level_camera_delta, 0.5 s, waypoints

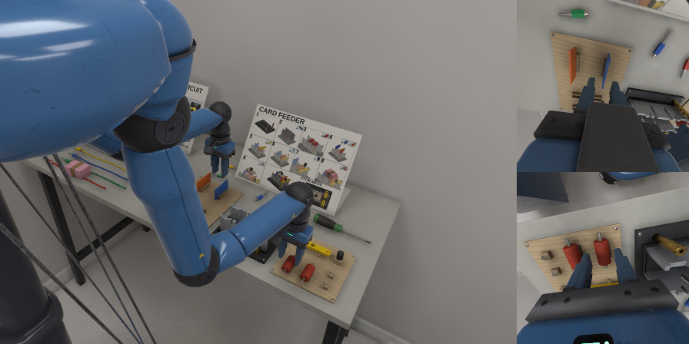R 137 802 737, 0 100 0, -86 0 50, 42. L -96 738 1065, 0 100 0, 86 0 -51, 30. Base. Camera 855, 3 57 82, 100 -5 0

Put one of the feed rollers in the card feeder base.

R501525500500500500500 B500499500
